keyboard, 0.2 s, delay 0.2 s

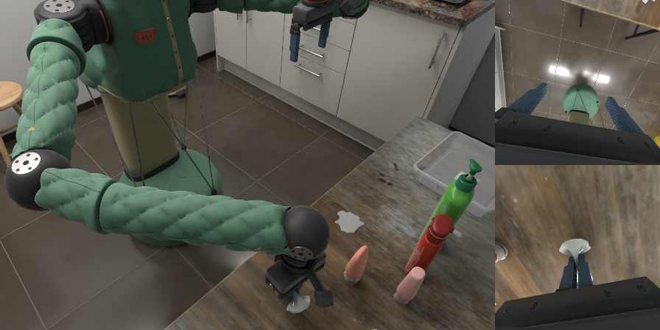R 91 686 338, 0 100 0, -79 0 -61, 5. L 166 428 903, 0 100 0, -72 0 -69, 110. Camera 1461, 0 69 72, 100 0 0

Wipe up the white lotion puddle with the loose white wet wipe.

R> a1 r13 w6 x2
